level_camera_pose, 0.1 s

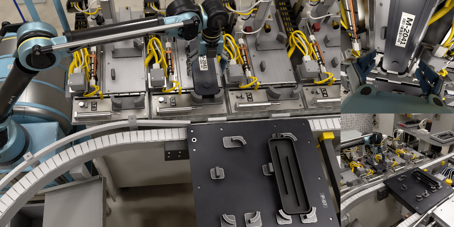R 162 1072 743, 1 99 -17, 100 0 8, 112. Camera 2019, 2 89 46, 100 -2 0
R540768436501599483600500508112

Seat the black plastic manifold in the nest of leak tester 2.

R540759435501599483600500508117
